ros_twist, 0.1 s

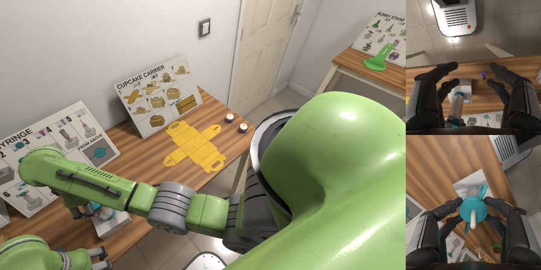R 488 72 180, 0 0 -100, -85 52 0, 38, tips 19 -26 147, 18 28 147, -18 26 147, -18 -27 146. L 312 157 180, 0 0 -100, 14 99 0, 56, tips 19 36 147, 18 -36 146, -18 -35 147, -18 36 147. Base. Camera 88 -49 817, 46 -42 -79, -67 -74 0

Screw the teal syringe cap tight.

right_twist: {linear: {x: 0.000, y: 0.000, z: 0.000}, angular: {x: 0.00, y: 0.00, z: -1.73}}
right_gripper: {position: 0.020}
right_thumb: {thumb_x: 0.000, thumb_y: 0.110, thumb_z: -0.038}
right_index: {index_x: 0.000, index_y: -0.151, index_z: -0.064}
right_middle: {middle_x: 0.000, middle_y: -0.151, middle_z: -0.059}
right_ring: {ring_x: 0.000, ring_y: 0.153, ring_z: -0.059}
left_twist: {linear: {x: 0.000, y: 0.000, z: 0.000}, angular: {x: 0.00, y: 0.00, z: 0.00}}
left_gripper: {position: 0.056}
left_thumb: {thumb_x: 0.000, thumb_y: 0.000, thumb_z: 0.000}
left_index: {index_x: 0.000, index_y: 0.000, index_z: 0.000}
left_middle: {middle_x: 0.000, middle_y: 0.000, middle_z: 0.000}
left_ring: {ring_x: 0.000, ring_y: 0.000, ring_z: 0.000}
cmd_vel: {linear: {x: 0.000, y: 0.000}, angular: {z: 0.00}}
